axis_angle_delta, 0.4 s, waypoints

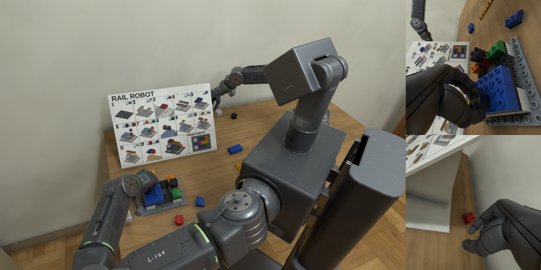R 528 -362 106, 0 0 -100, 90 43 0, 4, tips 13 27 105, 13 51 105, 6 36 62, -8 34 55, -18 33 50. L 446 153 67, 37 -16 -92, 11 99 -12, 24, tips 11 -20 104, 19 -57 105, 6 -56 105, -9 -36 47, -18 -35 42. Base. Camera -18 502 789, 43 -63 -64, -80 -59 4

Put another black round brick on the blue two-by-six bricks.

right position: 0.0 0.1 0.0; rotation: -0.96 0.27 -0.02 0.1; gripper: 0.4; thumb: 0.0 0.0 0.0; index: -0.1 0.0 0.0; middle: -0.1 0.0 0.0; ring: 0.0 0.0 0.0; little: 0.0 0.0 0.0
left rotation: 0.73 0.27 -0.63 0.8; gripper: 3.0; thumb: 0.0 0.3 0.0; index: -0.1 -0.3 0.0; middle: 0.0 -0.3 0.0; ring: 0.0 0.0 0.0; little: 0.1 0.1 0.1
base: 0.0 0.0 0.0
